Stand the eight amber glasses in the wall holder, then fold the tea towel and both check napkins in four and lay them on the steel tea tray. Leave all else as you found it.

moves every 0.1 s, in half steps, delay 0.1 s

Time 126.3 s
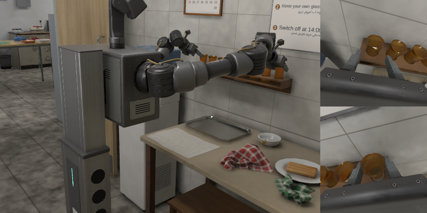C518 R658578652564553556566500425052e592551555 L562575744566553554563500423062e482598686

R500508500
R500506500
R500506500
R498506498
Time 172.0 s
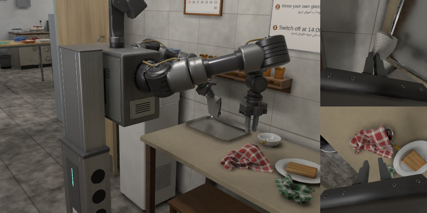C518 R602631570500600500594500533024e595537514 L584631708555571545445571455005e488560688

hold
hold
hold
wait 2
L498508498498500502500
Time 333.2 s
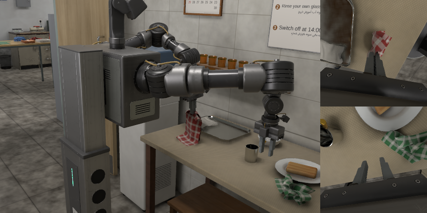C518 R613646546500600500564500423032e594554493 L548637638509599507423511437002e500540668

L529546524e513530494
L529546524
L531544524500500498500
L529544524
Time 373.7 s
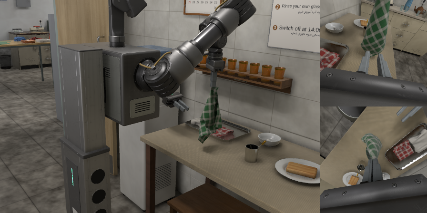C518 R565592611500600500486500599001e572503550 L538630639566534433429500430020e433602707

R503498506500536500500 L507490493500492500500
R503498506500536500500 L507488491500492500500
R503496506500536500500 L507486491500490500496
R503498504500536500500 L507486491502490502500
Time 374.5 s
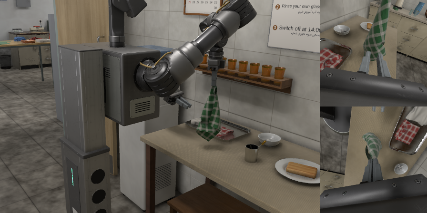C518 R566591614500600500538499592001e574506552 L541625635574535442439499421018e435603706

R501498506500536500500 L509484491500488500500
R501498504500536500500 L511484491500488500500
R503500504500536500500 L511484489500488500500
R503502504500536500500 L510484489502488500500
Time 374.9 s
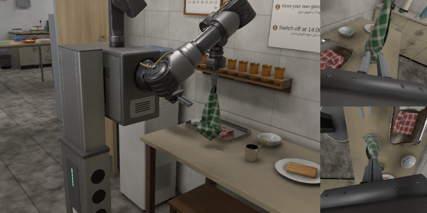C518 R567591615500600500564499577001e574507554 L544622633579535450447499415018e438604705

R503500506500536500500 L510484489502488500503e520492501
R503500506500536500500 L510484489500490500500e522492499
R503500506500536500500 L510484489500490502500
R503502506500536500500 L509486491500488502496
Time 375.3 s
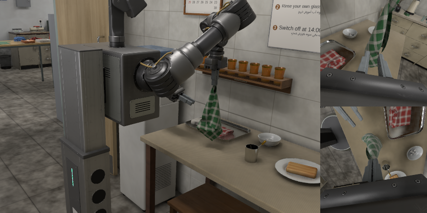C518 R568591616500600500581500558001e574508555 L546618631583536457454499411021e443603705

R503502504500536500500e499502506 L509486491500488500500
R503502504500536500500e493494505 L507488491500490500500
R501500504500538500500e489488505 L507486493502492500500
R501500506500538500500 L505488493502492500500
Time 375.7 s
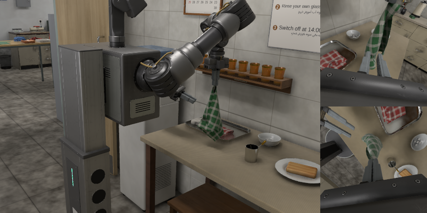C518 R568592617500600500594500534001e573508556 L547616629585537463461500408018e447602704

R503502504500536500500 L505488493500492500500
R503504504500536500500 L507490493500492500500
R503504504500536500500 L507490493500492500503
R503502506500536500500 L505490495500492500500
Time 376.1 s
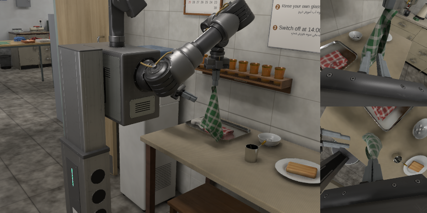C518 R569592618500600500600500509001e574509557 L549613628587537468466500406018e451601703

R503500506500536500500e497502506 L505490495500494500500
R501502506500536500500e492494503 L505492495500496500500
R501502504500536500500e490490503 L505494495500496502496
R501502504500534500500 L503494496500494502500
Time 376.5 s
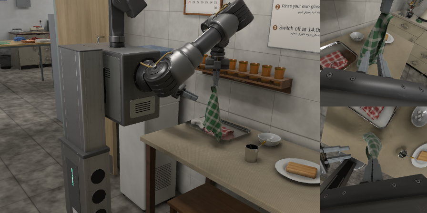C518 R569593620500600500599500485001e573509558 L550612627588537471469500405021e454601702

R503502504500530500500 L503494496
R504502503500526500500 L503496496502496500500
R502500502500522500500 L502496498
R500500502500516500500 L502496498500498500500
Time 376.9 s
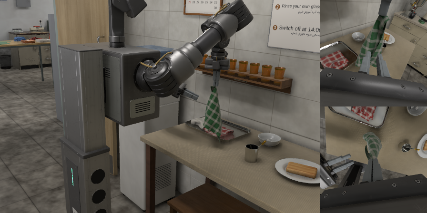C518 R570593620500600499593500463001e573510559 L550611626589537474472500404017e458598702

R500500502500510500500 L500498498500498500500
hold
R500500500500502500500 L500500500
hold
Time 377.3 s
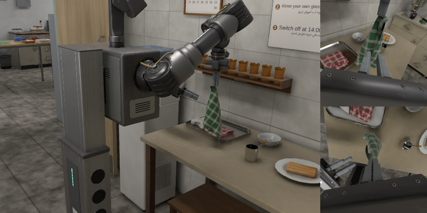C518 R570593621500600499591500459001e573510560 L550610626589537475473500404017e459598701

hold
hold
hold
hold
hold
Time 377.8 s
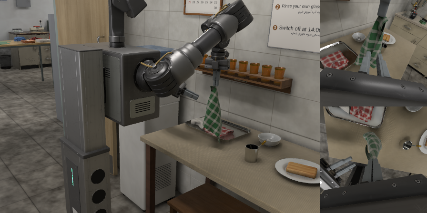C518 R570593621500600499591500459001e573510560 L550610626589537475473500404017e459598701

hold
hold
hold
hold
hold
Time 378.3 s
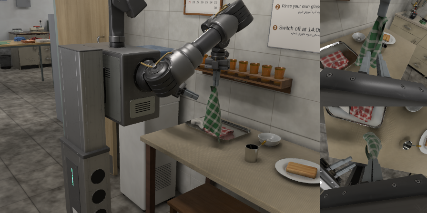C518 R570593621500600499591500459001e573510560 L550610626589537475473500404017e459598701

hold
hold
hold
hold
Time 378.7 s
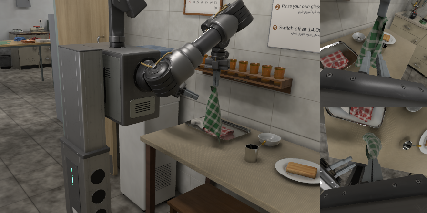C518 R570593621500600499591500459001e573510560 L550610626589537475473500404017e459598701

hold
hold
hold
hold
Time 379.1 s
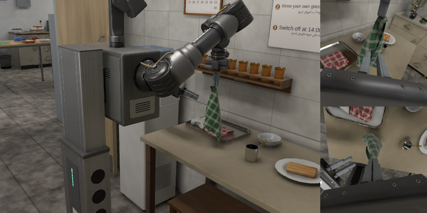C518 R570593621500600499591500459001e573510560 L550610626589537475473500404017e459598701

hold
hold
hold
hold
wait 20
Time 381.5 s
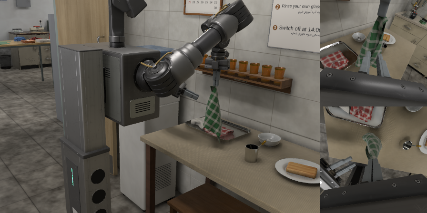C518 R570593621500600499591500459001e573510560 L550610626589537475473500404017e459598701

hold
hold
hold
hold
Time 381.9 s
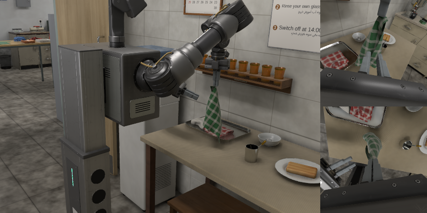C518 R570593621500600499591500459001e573510560 L550610626589537475473500404017e459598701

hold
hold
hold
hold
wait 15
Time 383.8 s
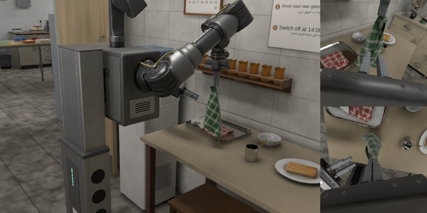C518 R570593621500600499591500459001e573510560 L550610626589537475473500404017e459598701

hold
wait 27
L500502500500504500500
L500506502500508500500
R500500500 L501512504498512500500
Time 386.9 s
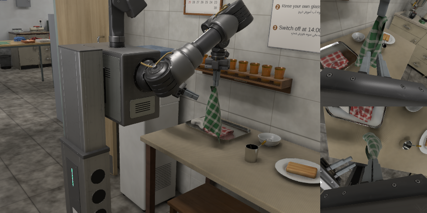C518 R570593621500600499591500459001e573510560 L550611626589538473471500404017e457599702

L503516506498518498500
L503520506500524498500
L503524508500528500500
L503530508498532500500
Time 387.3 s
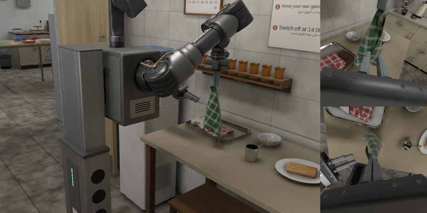C518 R570593621500600499591500459001e573510560 L551615628583537459456500410017e451601703

L503534508498534498500
L505538507498536498500
L505542507498536498505
L508548503498534500500
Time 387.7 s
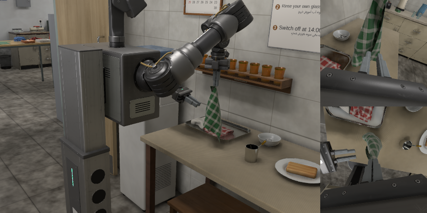C518 R570593621500600499591500459001e573510560 L552623629571535439435500424017e449602703

L508548499498530500503
L508542499500526498500
L506536499500520498500
L504526499500514500500
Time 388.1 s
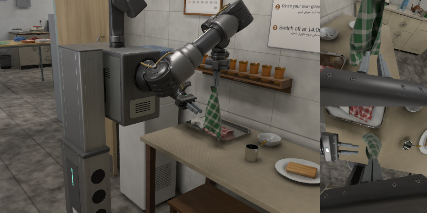C518 R570593621500600499591500459001e573510560 L554631629559534427422500437020e452603702

L502518500500510500500
hold
hold
hold
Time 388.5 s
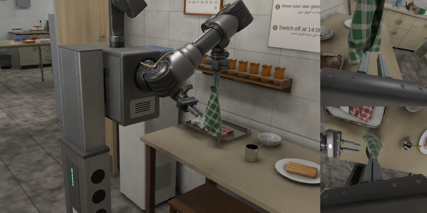C518 R570593621500600499591500459001e573510560 L554635629555534424419500442020e455604700

L500500500
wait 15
L502496498500504500500
L506492497500508500504
L510486497500514500500
L512484498500518500500
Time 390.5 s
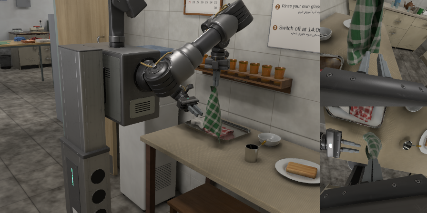C518 R570593621500600499591500459001e573510560 L555634629553534422417500444020e457603700

L515480496500520500500
L517480496500518500500
L516486488500516500500
L517496478502512502500
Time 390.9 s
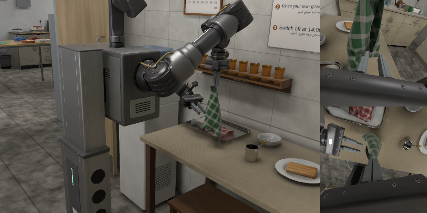C518 R570593621500600499591500459001e573510560 L558630628542534416411500455024e465597698

L518504468502506500503
L517512462
L515516462
L515516466500500500495
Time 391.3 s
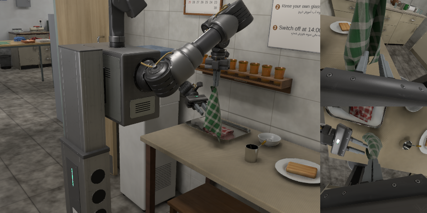C518 R570593621500600499591500459001e573510560 L561631622537534414408500460027e472596694

L511514475
L506514487500500500497
L500520498
L497528504
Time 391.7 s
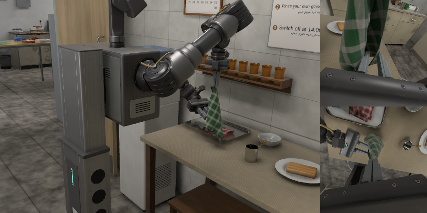C518 R570593621500600499591500459001e573510560 L564634617537534414408500461021e475598691

L495530507
L497524506500500500497
L499514504500500500496
hold
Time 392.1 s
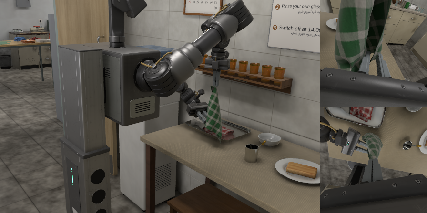C518 R570593621500600499591500459001e573510560 L563639618537534414408500461018e475601690

L498500500500500500503
L498500500
hold
hold
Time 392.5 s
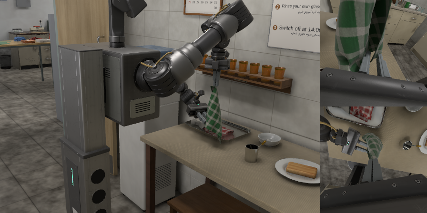C518 R570593621500600499591500459001e573510560 L563640618537534414408500461020e475601690

hold
hold
hold
hold
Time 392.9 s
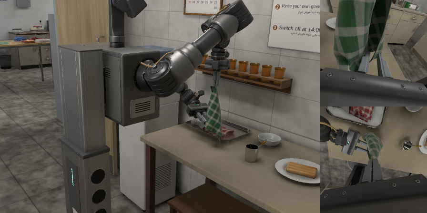C518 R570593621500600499591500459001e573510560 L563640618537534414408500461020e475601690

hold
hold
hold
hold
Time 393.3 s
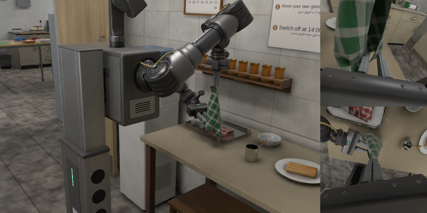C518 R570593621500600499591500459001e573510560 L563640618537534414408500461020e475601690

hold
hold
L503500496500498500497
L505502495
L505504493
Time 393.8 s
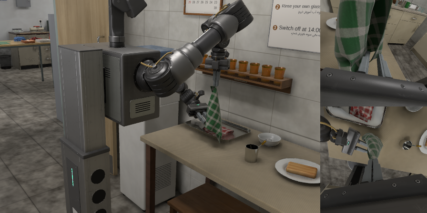C518 R570593621500600499591500459001e573510560 L563640618538534414408500460020e475601690

L503504492
L503502494
hold
hold
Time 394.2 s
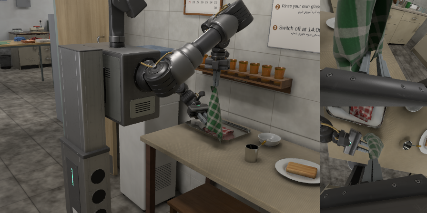C518 R570593621500600499591500459001e573510560 L564641617538534414408500460017e476602689

hold
hold
hold
hold
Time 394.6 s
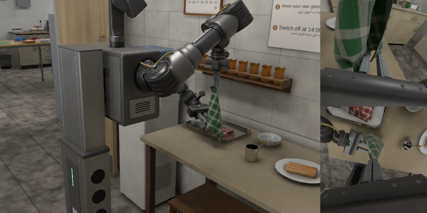C518 R570593621500600499591500459001e573510560 L564641617538534414408500460017e476602689

hold
hold
L498500500500500500491
L498500500500500500491
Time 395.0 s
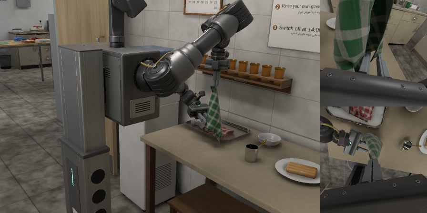C518 R570593621500600499591500459001e573510560 L564641617538534414408500460017e476602689

L500500500500500500491
L500500500500500500495
hold
hold
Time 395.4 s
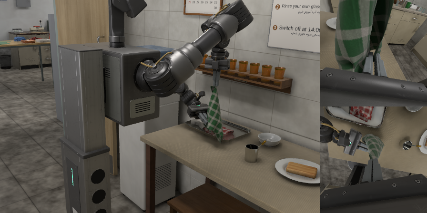C518 R570593621500600499591500459001e573510560 L564641617538534414408500460002e475602689

hold
hold
hold
hold
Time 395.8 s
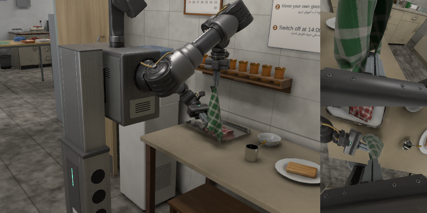C518 R570593621500600499591500459001e573510560 L564641617538534414408500460002e475602689

hold
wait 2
R496500501502500500500 L491498505504500503500
R492500501 L482496512505498505500
R488498502502498502500 L475492519509498505500
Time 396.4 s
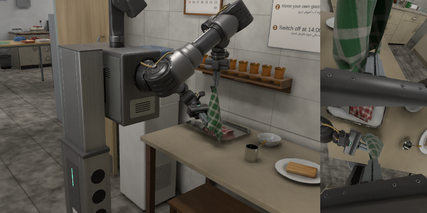C518 R570593621500600500591500459001e574510559 L563641617537536415409499460002e474601690

R485498504502498502500 L471492522511498506500
R485498504504498503500 L467492524513498508500
R483500504 L464492526513498508500
R481500506504498503500 L462490529515496510500
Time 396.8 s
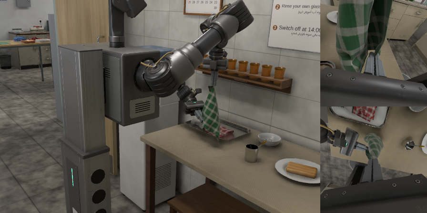C518 R567593622499600502592502460001e574511559 L557639622537545419409499458002e469597696

R477500505504496503500 L458488531515496510500
R475500507504496503500 L453486532517496510500
R473502506504498503500 L451484534519496513500
R473504506504498503500 L451484536520496513500
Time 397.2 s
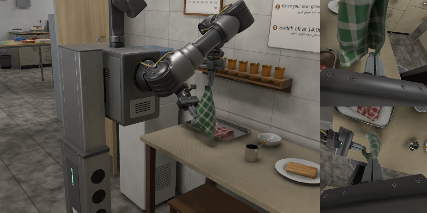C518 R562593623497600504593504463001e574511559 L548637629537556426411498454002e463590702

R471504506504496503500 L451484536520498513500
R469506506505496505500 L447484535520498515500
R467508508505496505500 L445484537520496515500
R467508508506496503500 L445484537520494515500
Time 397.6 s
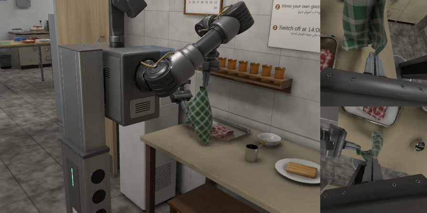C518 R556594625494600508593508465001e575513560 L537633637532570436413496452002e457581707

R465510507504496503500 L445482537522496513500
R463510507503496504500e495510505 L443480537522496515500
R463512507505496505500e495510505 L445478537522496515500e484444512
R463512507506496503500 L447478535522494515500e489442511
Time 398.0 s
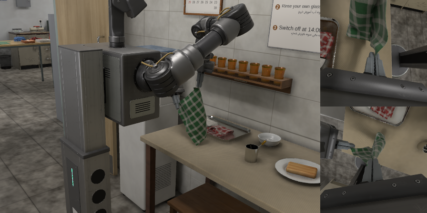C518 R549597626492599510594511468001e575515561 L525630645527582449415496448002e453572711

R461512507506498503500 L447474533522494515500e489442509
R459516507505496505500 L447476533522496515500e492450503
R459518509505496505500 L449474534522496515500e492436501
R460518509503496504500 L451476532520496515500e488426500
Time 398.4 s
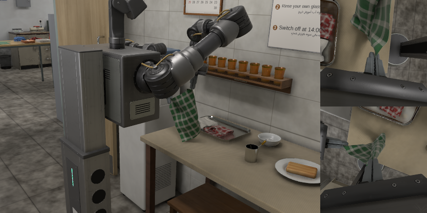C518 R540600628489598514595514471001e575517564 L514624652520591464417497444002e450560712

R461516507504496503500 L452474530520496515500e491424495
R461516507504496503500 L454474528520496513500e491426491
R461520507506498503500 L454474526519496513500e489428489
R465518507505498505500 L458476525517496512500e492430485
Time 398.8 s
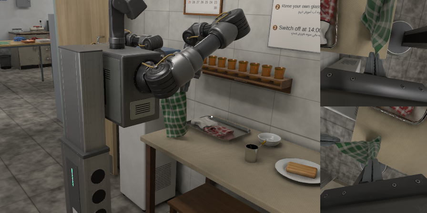C518 R532603630487598516595517474001e574520568 L504619659513597479419498441002e447544710

R467516506 L463476523517496512500e494434483
R469518504504496503500 L465478520517496510500e494436481
R469516504 L467480518515496510500e492438481
R471514504504498503500 L472480516513498508500e493442479
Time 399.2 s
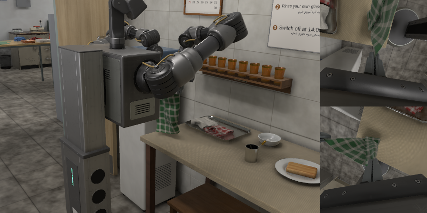C518 R526607631485597518595519476001e573522571 L498615663507599489421499439002e446534708

R473514505 L476482515511498508500e495448477
R479512503502498502500 L478484513509498507500e495456479
R483510504 L483488510507498505500e496466483
L489492505506498503500
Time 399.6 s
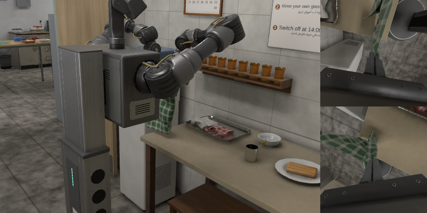C518 R520610632484597520595521478001e572524575 L492611667501600498422500437002e444521702

R496502499
hold
hold
hold
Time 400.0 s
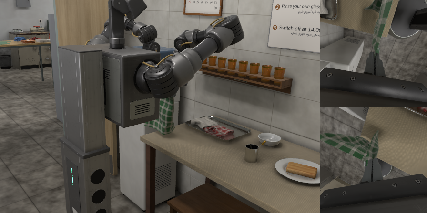C518 R519610632483597520595521478001e571524575 L491610667500600500423500437002e444520702

hold
hold
hold
hold
